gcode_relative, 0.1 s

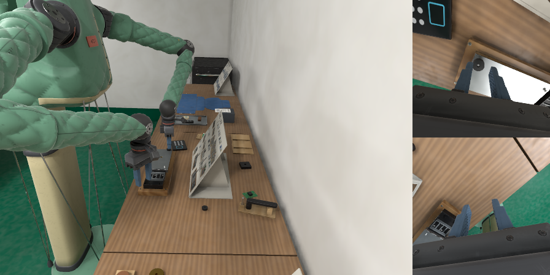R 396 -359 184, 0 0 -100, -54 -84 0, 40. L 426 126 82, 0 0 -100, 19 -98 0, 31. Base. Camera 604 -1183 745, 1 91 -42, 100 0 3

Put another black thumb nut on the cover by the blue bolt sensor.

T2 G91 G1 X7.0 Y-18.6 Z8.9 A0.0 B-0.1 C3.2 S30.8
